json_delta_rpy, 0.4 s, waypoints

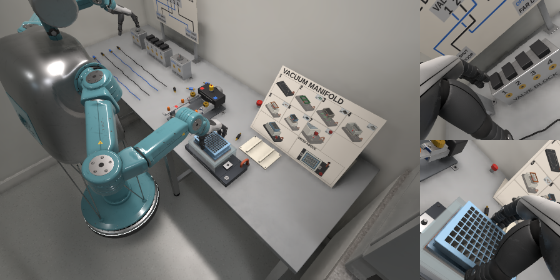R 296 -510 904, 0 0 -100, 99 -13 0, 76, tips 15 4 124, 21 95 126, 4 96 125. L 530 280 1013, 0 0 -100, -100 0 0, 96, tips 15 12 123, 21 -106 124, 4 -106 125. Base. Camera -162 -914 1636, 48 43 -77, 66 -75 -1

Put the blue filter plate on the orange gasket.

{"right": {"position": {"x": -0.1, "y": 0.2, "z": -5.6}, "rotation": {"roll": 0.0, "pitch": -0.4, "yaw": 0.4}, "grip": 0.66, "thumb": {"thumb_x": 0.0, "thumb_y": 2.8, "thumb_z": 0.0}, "index": {"index_x": 0.0, "index_y": -2.1, "index_z": 0.0}, "middle": {"middle_x": 0.0, "middle_y": -1.1, "middle_z": 0.0}}, "left": {"position": {"x": 0.1, "y": 0.1, "z": -0.4}}, "base": {"forward": -0.3, "left": -0.1, "turn_left": 0.0}}
